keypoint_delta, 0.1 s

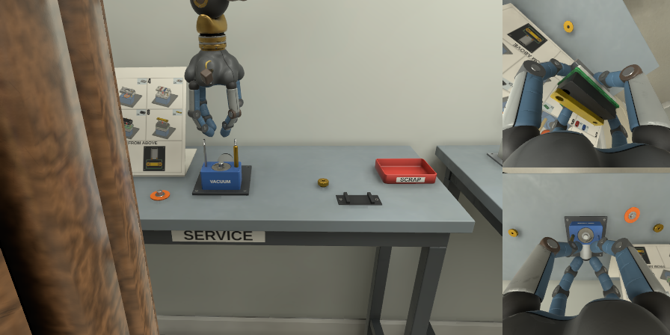R -85 304 869, 0 100 0, -67 0 74, 28, tips 0 -24 179, 24 0 178, 0 24 179, -23 0 178. L -437 300 915, 0 100 0, -5 0 -100, 37, tips 0 31 175, 51 0 178, 0 -26 173, -52 0 178. Base. Camera 465, -1 43 90, 100 2 0

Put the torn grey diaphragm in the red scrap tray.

R500500500497500503503500496t500500500i500500500m500500500r500500500 L500499500501499515499499485t500495498i469503487m500501500r529505489 B500500500
